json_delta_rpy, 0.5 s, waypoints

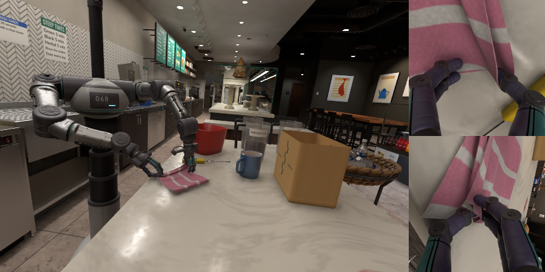R 446 101 889, 60 58 -55, 40 38 83, 0, tips 0 -4 96, 8 2 98, -8 2 99. L 437 229 885, -6 15 -99, -98 17 9, 29, tips 0 21 95, 8 -18 96, -8 -20 97. Camera 1007 -164 1176, -76 61 -22, 61 79 8

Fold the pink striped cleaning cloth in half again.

{"right": {"position": {"x": 1.3, "y": -4.3, "z": -0.1}, "rotation": {"roll": 0.1, "pitch": -0.1, "yaw": -0.4}, "thumb": {"thumb_x": 0.0, "thumb_y": 17.5, "thumb_z": -10.9}, "index": {"index_x": 0.0, "index_y": -15.3, "index_z": -8.3}, "middle": {"middle_x": 0.0, "middle_y": -17.0, "middle_z": -9.9}}, "left": {"position": {"x": -6.5, "y": 2.6, "z": -1.0}, "rotation": {"roll": 0.4, "pitch": 0.7, "yaw": 4.3}, "grip": 0.78, "thumb": {"thumb_x": 0.0, "thumb_y": 24.9, "thumb_z": -2.3}, "index": {"index_x": 0.0, "index_y": -21.7, "index_z": 0.0}, "middle": {"middle_x": 0.0, "middle_y": -6.8, "middle_z": 0.0}}}
